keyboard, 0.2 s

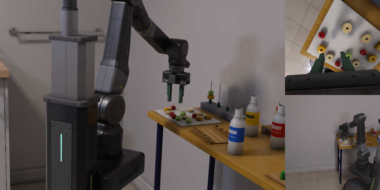R 160 463 1977, 0 100 0, 88 0 -47, 41. Base. Camera 1352, 1 22 98, 100 -4 0

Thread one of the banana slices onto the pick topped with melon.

> a14 f11 s10 q5
